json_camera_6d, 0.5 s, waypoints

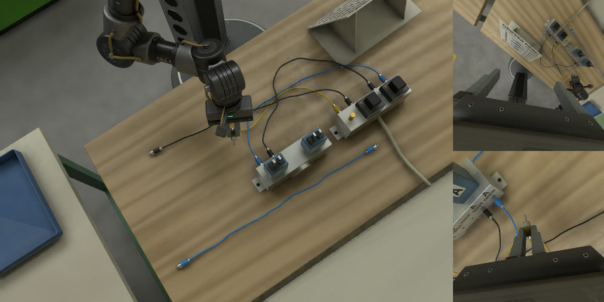R 17 -51 1081, 10 50 86, -99 11 6, 12. L 312 -489 663, 8 25 96, -48 86 -18, 110. Base. Camera 1111, -8 -25 -96
{"right": {"position": [0.017, -0.051, 1.081], "rotation": [0.063, 0.861, -0.504, -0.993, 0.107, 0.059], "gripper": 0.012}, "left": {"position": [0.312, -0.489, 0.663], "rotation": [0.871, 0.451, -0.194, -0.484, 0.856, -0.184], "gripper": 0.110}, "base": [0.000, 0.000, 0.000]}

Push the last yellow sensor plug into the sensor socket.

{"right": {"position": [0.103, -0.054, 1.095], "rotation": [0.386, 0.772, -0.505, -0.903, 0.428, -0.036], "gripper": 0.000}, "left": {"position": [0.312, -0.489, 0.663], "rotation": [0.871, 0.451, -0.194, -0.484, 0.856, -0.184], "gripper": 0.110}, "base": [0.000, 0.000, 0.000]}
